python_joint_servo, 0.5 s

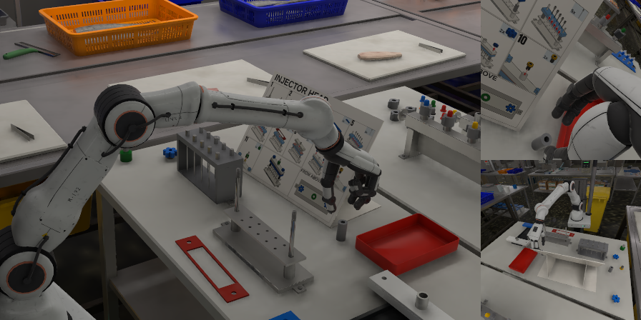R joints 21 31 72 -6 47 -22, 775 -241 955, -1 1 -100, 97 -26 -1, 47, tips 21 33 176, 34 101 178, 9 101 178, -14 57 94, -30 55 85. Torso joints 401. Base. Camera -425 -1088 1811, 62 63 -46, 72 -69 4
arm.servo_j([0.373, 0.539, 1.265, -0.111, 0.820, -0.378])
arm.gripper.move(0.047)
arm.move_thumb(0.021, 0.033, 0.176)
arm.move_index(0.034, 0.101, 0.178)
arm.move_middle(0.009, 0.101, 0.178)
arm.move_ring(-0.014, 0.057, 0.094)
arm.move_little(-0.030, 0.055, 0.085)
torso.move(0.401)
base.move(0.000, 0.000, 0.000)

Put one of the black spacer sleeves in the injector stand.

arm.servo_j([0.373, 0.545, 1.294, -0.090, 0.761, -0.365])
